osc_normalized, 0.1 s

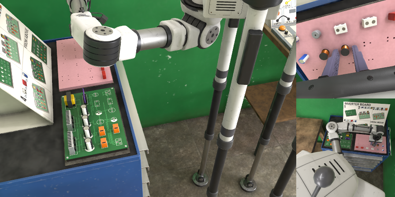R 661 -92 997, 0 0 -100, -32 95 0, 29. Base. Camera 308 914 1732, 8 -71 -70, -100 -10 -2

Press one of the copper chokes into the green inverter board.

[0.000, -0.001, -0.011, 0.000, 0.000, 0.000, 0.47, 0.000, 0.000, 0.000]
